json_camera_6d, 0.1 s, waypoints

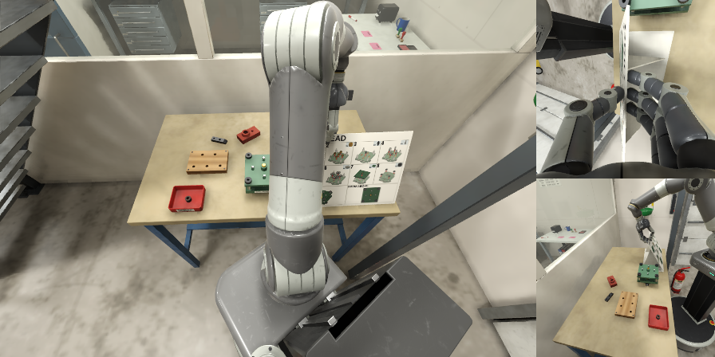R 208 -150 759, 1 87 50, -2 -50 87, 0, tips 0 -14 176, 30 9 178, 0 10 178, -30 11 178. Base. Head -36 55. Camera 795, 0 -57 -82
{"arm": {"position": [0.208, -0.150, 0.759], "rotation": [-1.000, 0.018, -0.011, -0.018, -0.496, 0.868], "gripper": 0.000, "thumb": [0.000, -0.014, 0.176], "index": [0.030, 0.009, 0.178], "middle": [0.000, 0.010, 0.178], "ring": [-0.030, 0.011, 0.178]}, "base": [0.000, 0.000, 0.000], "head": [-0.629, 0.960]}

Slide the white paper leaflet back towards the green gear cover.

{"arm": {"position": [0.208, -0.150, 0.759], "rotation": [-1.000, 0.020, -0.014, -0.022, -0.499, 0.867], "gripper": 0.002, "thumb": [0.000, -0.015, 0.176], "index": [0.030, 0.011, 0.178], "middle": [0.000, 0.012, 0.178], "ring": [-0.030, 0.012, 0.178]}, "base": [0.000, 0.000, 0.000], "head": [-0.624, 0.960]}
